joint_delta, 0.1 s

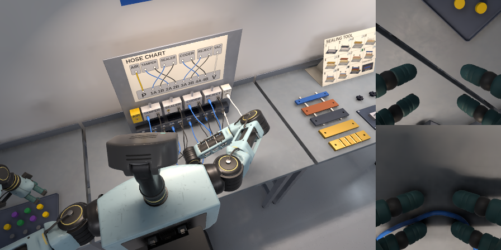R joints 79 53 -125 131 53 -63 -3, 279 -178 -6, 1 0 -100, -3 100 0, 25, tips 19 -20 109, 19 21 109, -19 21 109, -19 -20 108. L joints 75 111 -74 118 101 -83 -132, 330 461 221, 9 -12 -99, 76 65 -1, 40, tips 19 28 113, 19 -28 113, -19 -28 112, -19 28 112. Torso joints 789. Base. Camera -204 -28 1115, 58 -17 -80, -33 -94 -4

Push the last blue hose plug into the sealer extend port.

R462608498546445495524499t500501500i500500500m500500500r500499501 L499501498502499503500501t500500499i500500499m500500500r500500500 T502 B500500500
